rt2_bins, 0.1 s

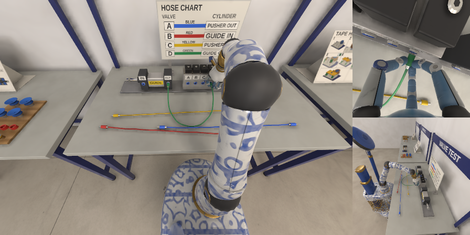R 591 -63 69, 35 0 -93, -10 -99 -4, 8, tips 0 -17 146, 4 7 143, -8 7 143. Base. Head 0 53. Camera 12 151 505, 61 0 -79, 0 -100 0

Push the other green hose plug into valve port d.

0 130 127 128 128 128 128 239 128 128 128 128 128 128 128 128 128 128 128 128 128 128
